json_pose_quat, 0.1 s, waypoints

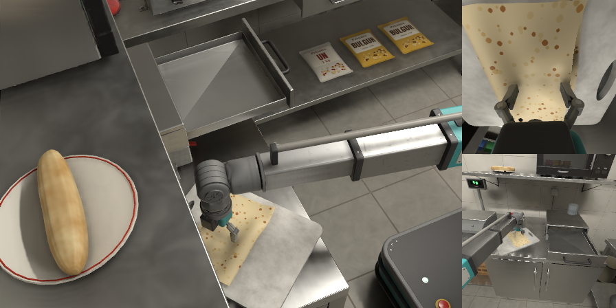R 849 -158 26, 2 4 -100, 59 -81 -3, 64. Camera 959 414 1055, -17 -59 -79, -93 36 -8
{"arm": {"position": [0.849, -0.158, 0.026], "rotation": [0.018, -0.950, -0.310, -0.016], "gripper": 0.064}}

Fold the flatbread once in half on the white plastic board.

{"arm": {"position": [0.848, -0.156, 0.026], "rotation": [0.006, -0.950, -0.313, -0.003]}}
